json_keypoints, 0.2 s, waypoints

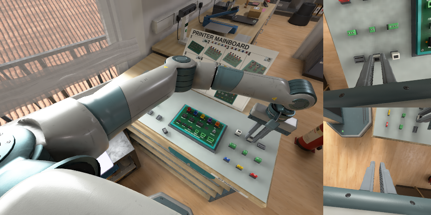R 344 -341 1087, 0 0 -100, 99 -16 0, 13. L 543 -185 877, 0 0 -100, 17 99 0, 18. Base. Camera 124 31 1424, 56 28 -78, 45 -90 0
{"right": {"points": [344.1, -340.4, 1207.2, 327.3, -338.0, 1087.3, 359.9, -343.2, 1087.1]}, "left": {"points": [543.2, -185.1, 997.2, 546.5, -166.1, 877.2, 540.0, -203.6, 877.1]}, "base": [0.0, 0.0, 0.000]}

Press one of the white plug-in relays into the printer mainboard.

{"right": {"points": [343.9, -340.2, 1207.4, 327.2, -337.9, 1087.5, 359.7, -343.1, 1087.4]}, "left": {"points": [542.6, -171.5, 1021.8, 544.3, -161.4, 901.9, 540.9, -181.1, 901.8]}}
